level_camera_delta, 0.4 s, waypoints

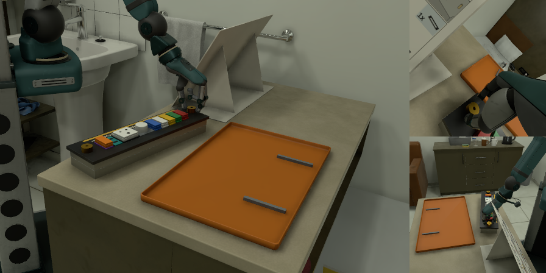R -11 410 1055, 0 100 0, 94 0 -35, 13, tips 16 27 124, 15 66 125, 6 45 69. Base. Camera 475, 3 43 90, 100 -6 0

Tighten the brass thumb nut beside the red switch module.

R500500500500500500494t482505500i515494500m500500500 B500500500
